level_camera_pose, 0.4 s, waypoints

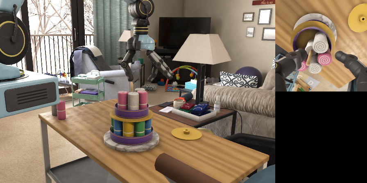R 14 197 1047, 0 100 0, 99 0 -16, 60, tips 0 -42 176, 30 125 157, 0 41 178, -30 123 159. Camera 473, 0 24 97, 100 -1 0
R504549512500600500599500484060t500500500i500500500m500500500r500500500

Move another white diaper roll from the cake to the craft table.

R503564512500600500599500484060m500499500r500502498
